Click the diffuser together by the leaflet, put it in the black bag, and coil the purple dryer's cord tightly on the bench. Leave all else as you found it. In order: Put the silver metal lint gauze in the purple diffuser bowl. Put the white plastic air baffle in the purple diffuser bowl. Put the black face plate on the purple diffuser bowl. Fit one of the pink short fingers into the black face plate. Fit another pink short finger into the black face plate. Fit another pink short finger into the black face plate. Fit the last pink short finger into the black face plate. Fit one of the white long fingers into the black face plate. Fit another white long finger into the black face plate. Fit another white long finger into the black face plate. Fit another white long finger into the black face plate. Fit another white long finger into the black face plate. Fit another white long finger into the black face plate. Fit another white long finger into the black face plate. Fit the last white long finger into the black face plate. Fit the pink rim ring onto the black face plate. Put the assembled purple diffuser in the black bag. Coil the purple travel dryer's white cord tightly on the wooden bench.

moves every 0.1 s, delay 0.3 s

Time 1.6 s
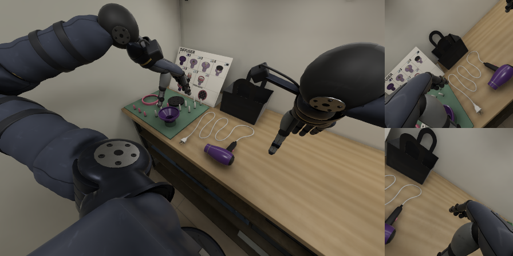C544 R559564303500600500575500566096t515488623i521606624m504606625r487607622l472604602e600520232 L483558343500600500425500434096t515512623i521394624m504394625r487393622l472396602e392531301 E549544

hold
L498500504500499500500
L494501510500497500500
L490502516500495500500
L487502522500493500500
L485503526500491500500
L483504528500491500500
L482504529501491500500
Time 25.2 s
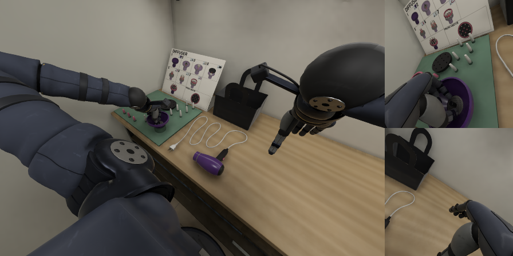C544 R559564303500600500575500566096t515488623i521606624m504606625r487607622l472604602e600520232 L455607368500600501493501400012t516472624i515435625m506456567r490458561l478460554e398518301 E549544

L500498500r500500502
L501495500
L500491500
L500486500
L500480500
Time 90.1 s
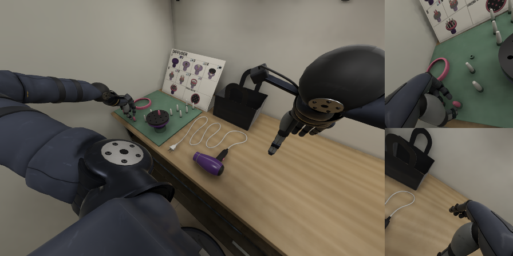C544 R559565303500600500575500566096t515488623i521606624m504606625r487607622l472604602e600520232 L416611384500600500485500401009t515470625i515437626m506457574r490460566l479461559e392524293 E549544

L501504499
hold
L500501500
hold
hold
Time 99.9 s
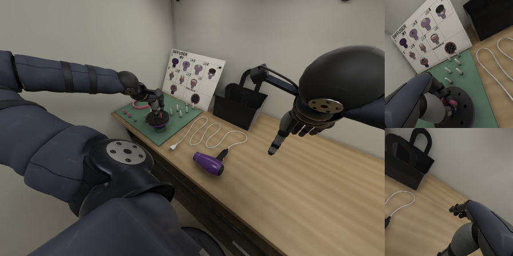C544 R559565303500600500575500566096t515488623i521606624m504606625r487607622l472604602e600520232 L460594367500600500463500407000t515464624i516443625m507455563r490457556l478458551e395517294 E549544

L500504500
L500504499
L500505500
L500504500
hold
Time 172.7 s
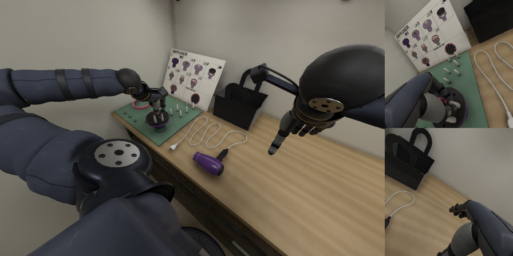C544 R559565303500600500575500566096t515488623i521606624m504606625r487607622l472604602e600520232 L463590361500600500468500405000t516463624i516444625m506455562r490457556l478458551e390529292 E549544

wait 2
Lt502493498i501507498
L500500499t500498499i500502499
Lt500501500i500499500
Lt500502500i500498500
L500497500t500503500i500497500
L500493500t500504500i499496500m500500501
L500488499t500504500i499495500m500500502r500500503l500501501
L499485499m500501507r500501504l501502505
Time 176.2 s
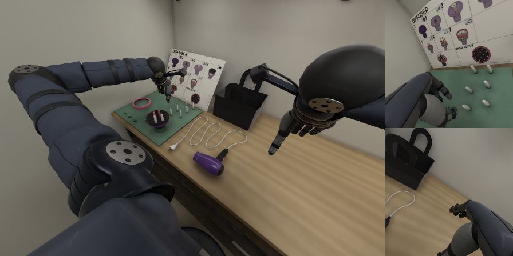C544 R559565303500600500575500566096t515488623i521606624m504606625r487607622l472604602e600520232 L467592396499600500503500400008t515470624i515437625m507456574r490460566l479461560e403538323 E549544

L500520500
L500512500
L500505499
hold
hold
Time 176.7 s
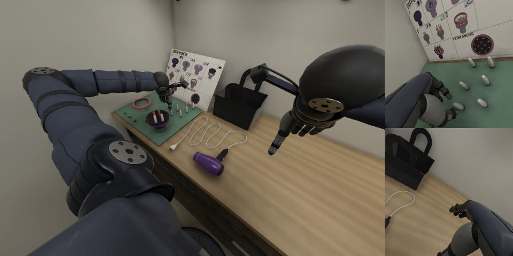C544 R559565303500600500575500566096t515488623i521606624m504606625r487607622l472604602e600520232 L467606397500600500510500401008t515470624i515437625m507456574r490460566l479461560e405540326 E549544

hold
L499502500
L499505500
L499506500
L500505500
L500504500
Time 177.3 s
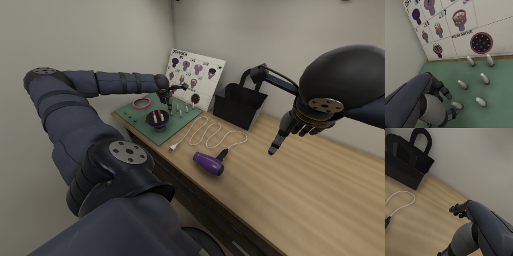C544 R559565303500600500575500566096t515488623i521606624m504606625r487607622l472604602e600520232 L467608397500600500510500401008t515470624i515437625m507456574r490460566l479461560e405540326 E549544

hold
L500501500
hold
hold
hold
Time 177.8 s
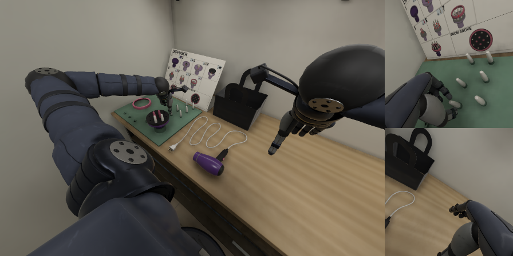C544 R559565303500600500575500566096t515488623i521606624m504606625r487607622l472604602e600520232 L466610397500600500510500401008t515470624i515437625m507456574r490460566l479461560e406540326 E549544

hold
L501499499
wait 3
Lt500495500i501505500
hold
Li500505500
Lt500496500i500505500
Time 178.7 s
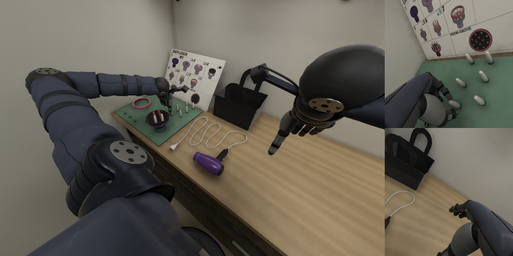C544 R559565303500600500575500566096t515488623i521606624m504606625r487607622l472604602e600520232 L467610397500600500510500401008t515470624i515437625m507456574r490460566l479461560e406540326 E549544

Lt499496500i500505500
Lt499499500i500502500
Lt500496498i501505498l500500499
Lt502491497i502509496m500500497r500500497l501500497
hold
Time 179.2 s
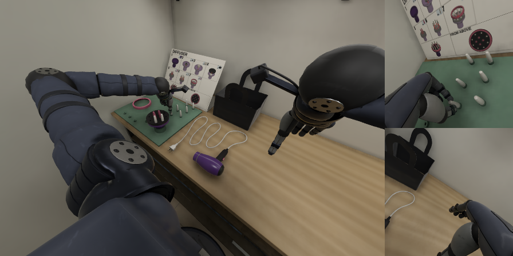C544 R559565303500600500575500566096t515488623i521606624m504606625r487607622l472604602e600520232 L467610397500600500510500401000t515464625i516443626m507456574r490460566l479461560e406540326 E549544

Lt501491497m500500497r500500497
Lm500500497r500500497l500500498
Lm500500497l500500498
Lm500500497r500500497l500500498
Lm500500497r500500497l501499498
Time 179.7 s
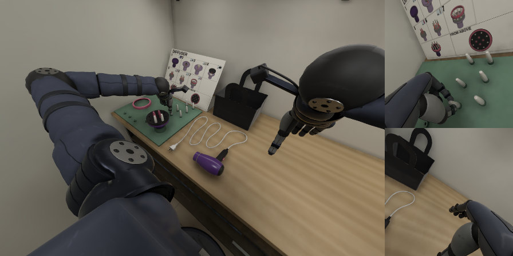C544 R559565303500600500575500566096t515488623i521606624m504606625r487607622l472604602e600520232 L467610397500600500510500401000t515464624i517444625m507456571r490460562l479461557e406540326 E549544

hold
Lm500500497r500499497l500499498
hold
L500497499
L500492499t502492498m500499498r499499499l500499499
L500485499
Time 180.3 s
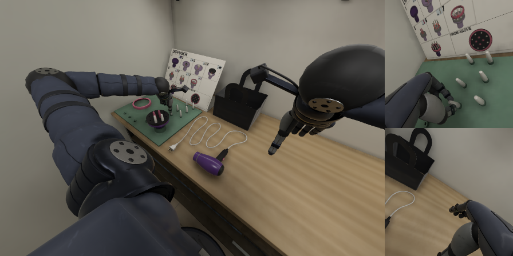C544 R559565303500600500575500566096t515488623i521606624m504606625r487607622l472604602e600520232 L467610397500600500510500401000t515463624i517444625m507456566r490459558l479460553e406540326 E549544

L500478499500502500500
L500474500500505500500r500499499
L501473500500507500500e494497493
L500472500500508500500e494498493
L500472500500509500500
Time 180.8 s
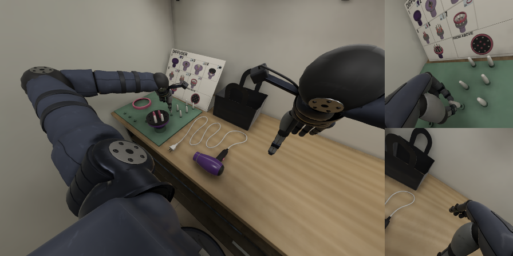C544 R559565303500600500575500566096t515488623i521606624m504606625r487607622l472604602e600520232 L467604397500600500509500400000t516464624i517444625m507455563r490458556l478459551e405539325 E549544

L500472499500509500500
L500471498500509500500
L499472496500509499500
L497475494500509499500
L493480489500509500500
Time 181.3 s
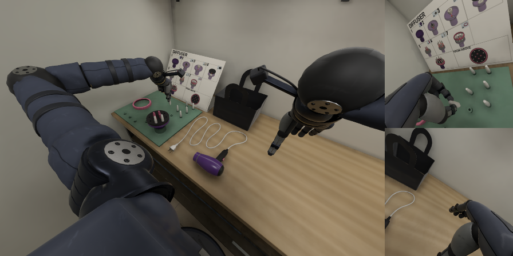C544 R559565303500600500575500566096t515488623i521606624m504606625r487607622l472604602e600521232 L467590397499600500494500400000t516464624i517444625m507455563r490458556l478459551e402537321 E549544

L489487482499509500500
L486492478499509500500
L485494476500509500500
L485496477500509500500
L486498478500509500500
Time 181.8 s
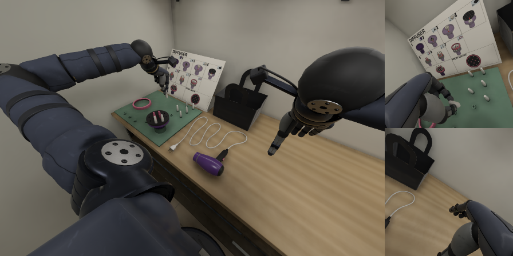C544 R559565303500600500575500566096t515488623i521606624m504606625r487607622l472604602e600521232 L464578392500600500477500403000t516464624i517444625m507455563r490458556l478459551e398534314 E549544

L489504483500507500500
L492512489499504500500
L495518494499502500500
L499520498
L500518499
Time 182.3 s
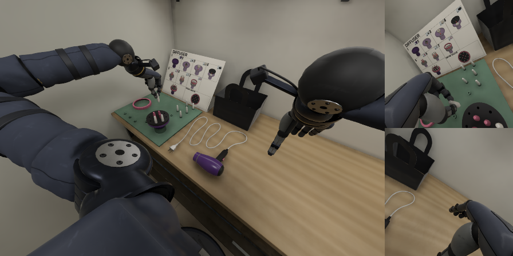C544 R559565303500600500575500566096t515488623i521606624m504606625r487607622l472604602e600521232 L457577380500600501462501408000t516464624i517444625m507455563r490458556l478459551e391531299 E549544

L500513499
L499507499
L500503500
hold
hold
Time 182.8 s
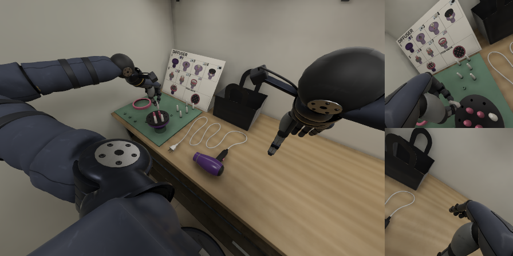C544 R559565303500600500575500566096t515488623i521606624m504606625r487607622l472604602e600521232 L455586378500600500460500408000t516464624i517444625m507455563r490458556l478459551e391531297 E549544

hold
L500501499
L501502500
L501503500
L500503500
hold
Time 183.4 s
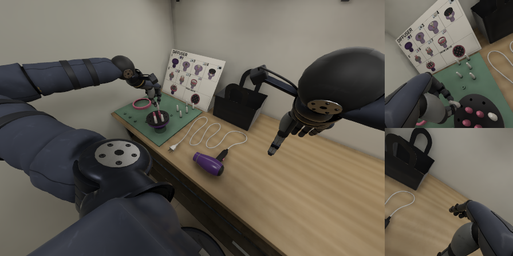C544 R559565303500600500575500566096t515488623i521606624m504606625r487607622l472604602e600521232 L455587378500600500460500408000t516464624i517444625m507455563r490458556l478459551e391531297 E549544

L500501499t502491497i501508498r500499500
L500500499e499504499
hold
hold
hold
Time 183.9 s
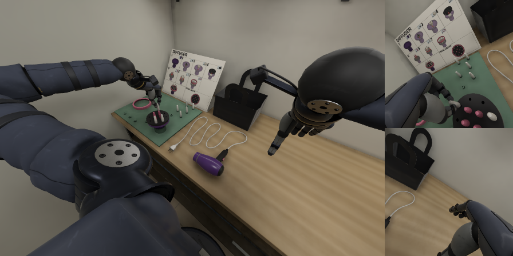C544 R559565303500600500575500566096t515488623i521606624m504606625r487607622l472604602e600521232 L455589378500600500460500408000t516463624i517444625m507455563r490457556l478459551e391531298 E549544

L500500502
L500501503
hold
L500500501
hold
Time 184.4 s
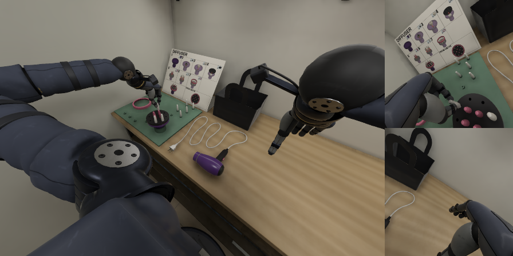C544 R559565303500600500575500566096t515488623i521606624m504606625r487607622l472604602e600520232 L455588379500600500460500408000t517463624i516443626m507455563r490457556l478459551e391532298 E549544

hold
hold
L500501500t501491497i501511496
L500502500
L500503499
L500504499
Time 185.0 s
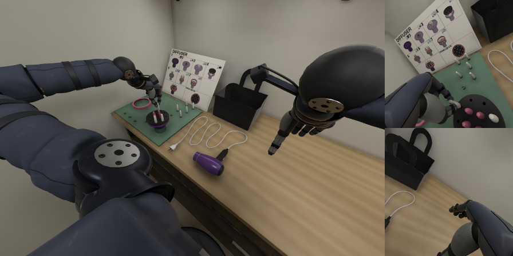C544 R559565303500600500575500566096t515488623i521606624m504606625r487607622l472604602e600520232 L455588379500600500460500408000t517463624i516443626m507455563r490457556l478459551e391532298 E549544

L500504500
L500504500
L500504500
hold
hold
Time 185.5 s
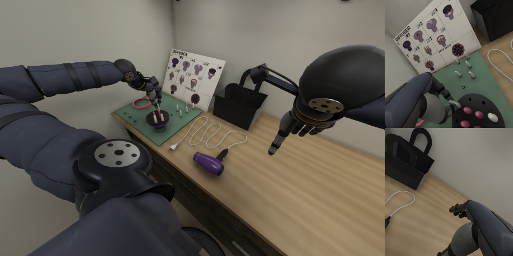C544 R559565303500600500575500566096t515488623i521606624m504606625r487607622l472604602e600520232 L455590379500600500460500408000t517463624i516444626m507455563r490457556l478459551e391532299 E549544

L500503500
hold
L500501499
hold
L499501499
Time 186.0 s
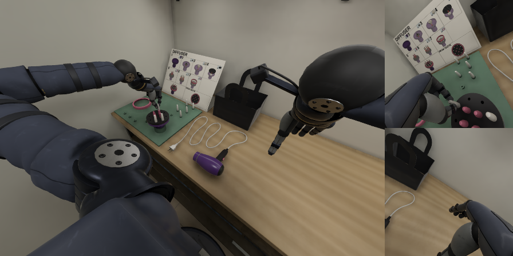C544 R559565303500600500575500566096t515488623i521606624m504606625r487607622l472604602e600520232 L455590379500600500460500408000t517463624i516444626m507455563r490457556l478459551e391532299 E549544

L498500500
L499501501
L500503501t500491497
hold
L500503500
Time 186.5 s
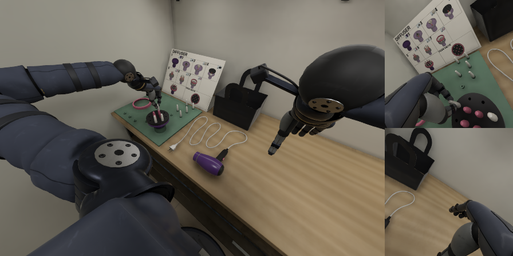C544 R559565303500600500575500566096t515488623i521606624m504606625r487607622l472604602e600520232 L455590379500600500460500408000t517463624i516444626m507455563r490457556l478459551e391532298 E549544

hold
L499504500
hold
L500504499
L500505499
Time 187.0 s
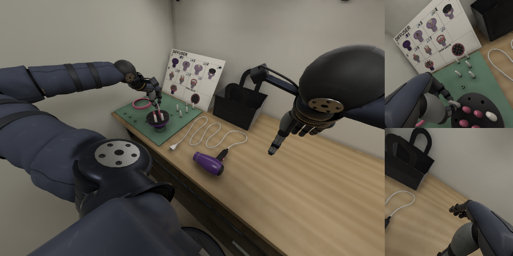C544 R559565303500600500575500566096t515488623i521606624m504606625r487607622l472604602e600520232 L455590380500600500460500408000t516463624i516444626m507455563r490457556l478459551e391532299 E549544

hold
L499505500
hold
hold
L500503500500500500500
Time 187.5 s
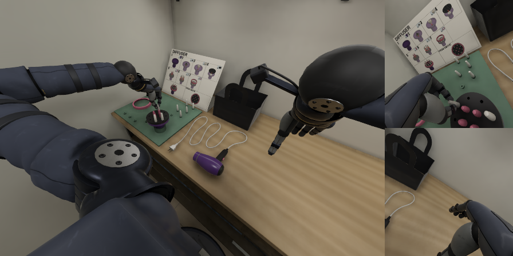C544 R559565303500600500575500566096t515488623i521606624m504606625r487607622l472604602e600520232 L455591380500600500460500408000t516463624i516444625m507455563r490457556l478459551e391532299 E549544

hold
L500504500
L500500500
hold
hold
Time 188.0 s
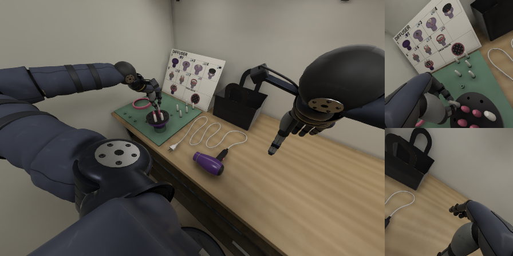C544 R559565303500600500575500566096t515488623i521606624m504606625r487607622l472604602e600520232 L455591380500600501460501408000t516463624i516444625m507455563r490457556l478459551e391532299 E549544

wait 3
L500500501
L500498501
L500497500
L500497500
L500497500
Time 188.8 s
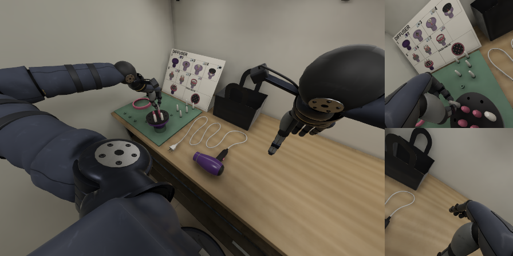C544 R559565303500600500575500566096t515488623i521606624m504606625r487607622l472604602e600520232 L455591380500600500460500408000t516464624i516444625m507455563r490457556l478459551e391532299 E549544

hold
hold
hold
hold
hold
hold
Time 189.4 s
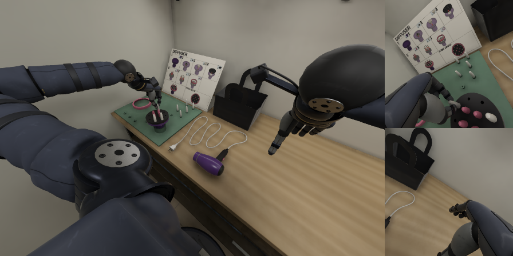C544 R559565303500600500575500566096t515488623i521606624m504606625r487607622l472604602e600520232 L455590380500600500460500408000t516464624i516444625m507455563r490457556l478459551e391532299 E549544

L500500500t500495498i501506498
L500501500t500499500i500501500
Lt500501500i500499500
Lt500502500i500497500
L501496499t500503500i499496500
L500492499t500504500i499494500m500500502r500501502l500501502
L499488499t500504500m500502504r500502503
L499486500t500501500m500501507r500503505l500502505
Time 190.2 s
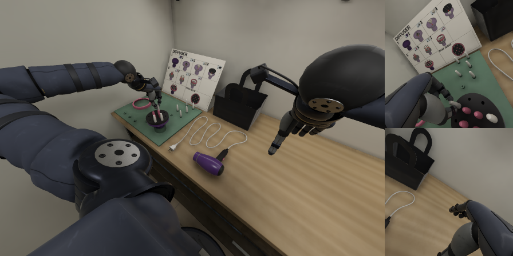C544 R559565303500600500575500566096t515488623i521606624m504606625r487607622l472604602e600520232 L455591380500600500460500408003t516466624i516442626m507455563r490457556l478459551e391532299 E549544

L500490500m500501504r500501506l500501503
Lr500501505
Lt499500500m499500502r500500504l501500502
hold
L500499500m500500502r500500502
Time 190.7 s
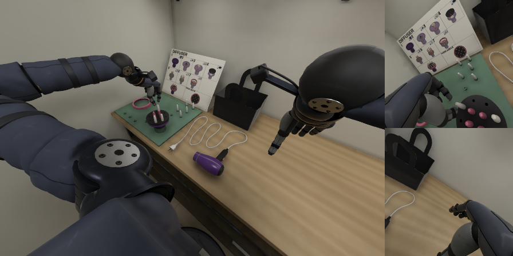C544 R559565303500600500575500566096t515488623i521606624m504606625r487607622l472604602e600520232 L455585380500600500460500408008t516469624i515437626m507457569r490460562l478461556e391531298 E549544

L503495501500498500500m500500502l500500502
L507491504500496500500m500500502
L513491507500494500500m500500502
L518494509500493500500m500500502l500500501
L523497511500492500500
